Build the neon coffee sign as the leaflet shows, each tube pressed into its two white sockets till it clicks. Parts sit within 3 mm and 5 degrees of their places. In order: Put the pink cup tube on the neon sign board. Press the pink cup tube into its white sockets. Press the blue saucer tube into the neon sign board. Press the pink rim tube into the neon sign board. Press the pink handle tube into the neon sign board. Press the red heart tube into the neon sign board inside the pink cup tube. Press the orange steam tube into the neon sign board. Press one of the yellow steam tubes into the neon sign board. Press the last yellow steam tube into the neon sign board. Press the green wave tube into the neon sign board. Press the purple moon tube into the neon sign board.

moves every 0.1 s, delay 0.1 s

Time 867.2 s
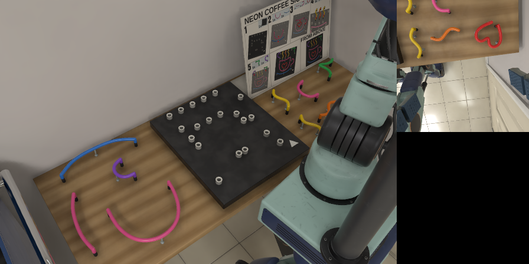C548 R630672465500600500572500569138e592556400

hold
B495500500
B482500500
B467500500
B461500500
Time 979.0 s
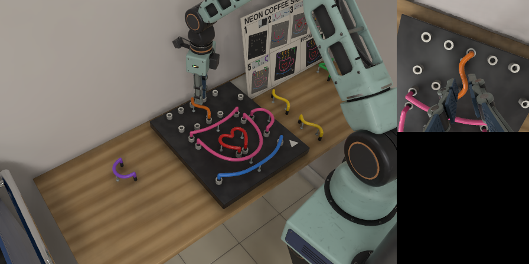C548 R500709471499600500533500594020e550585423

R520499495500500499503
R533497494500501499503
R543497494
R547498495500501500500
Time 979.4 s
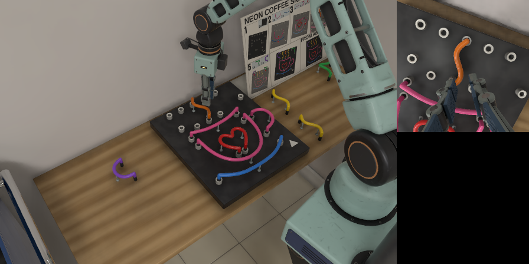C548 R508709469500600501533499594022e554581421

R548498494
R547499494499501500500
R546500494
R548500493499501499500
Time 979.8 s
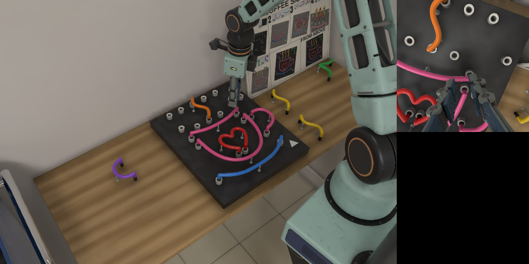C548 R528708467499600501534500594023e566574418

R548499493500501499500
R548500492
R546501493
R544503494
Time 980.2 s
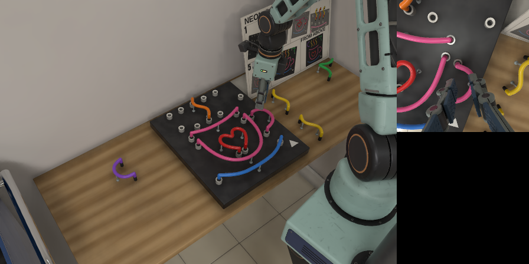C548 R550708464500600500536500593023e576569415

R545505495
R546505496
R546506496
R545510495
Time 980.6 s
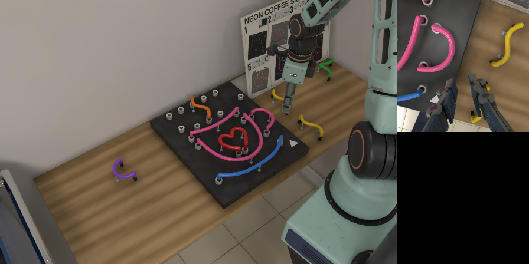C548 R569709462500600500536500593022e586568413

R542515493
R531518495
R519518497
R508511498
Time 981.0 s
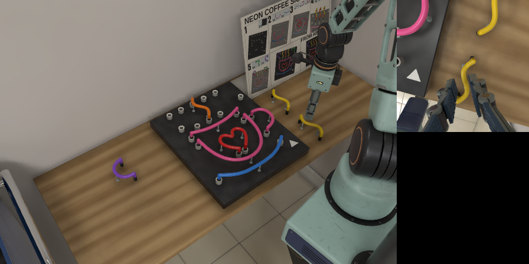C548 R587715459500600500536500593023e595570415

R502503500
hold
R500500500
hold
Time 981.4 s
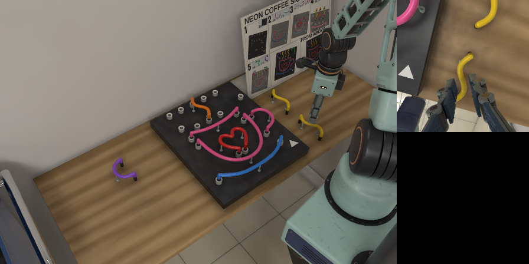C548 R589718459500600500536500593023e596571417

R501504498
R501509498
R501514498
R501517499
